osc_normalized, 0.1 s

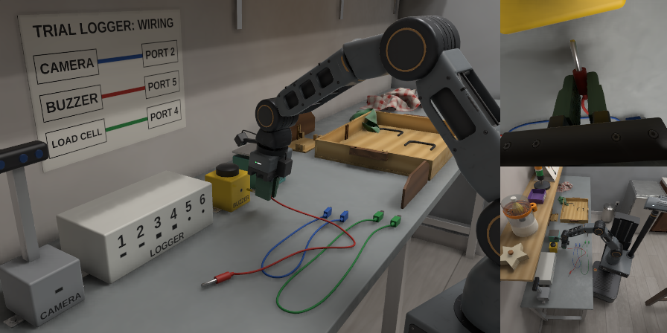R 150 -518 59, 5 -13 -99, -95 -32 0, 12. Base. Camera 753 266 481, -54 -77 -34, -81 58 0

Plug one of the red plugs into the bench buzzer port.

[0.000, -0.003, -0.008, 0.000, 0.000, 0.000, 0.99, 0.000, 0.000, 0.000]
